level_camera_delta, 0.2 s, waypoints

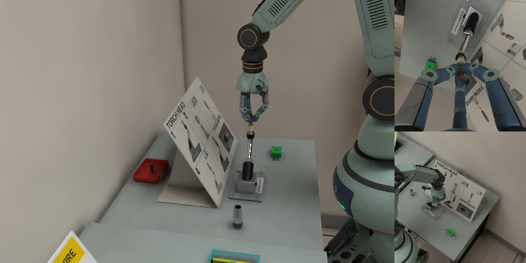R 148 503 1106, 0 100 0, -96 0 28, 6, tips 0 -9 147, 10 5 147, -11 6 146. Base. Camera 722, -2 44 90, 100 4 0

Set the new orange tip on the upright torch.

R499501500500558500494t500510495i489492493m511494494 B500500500
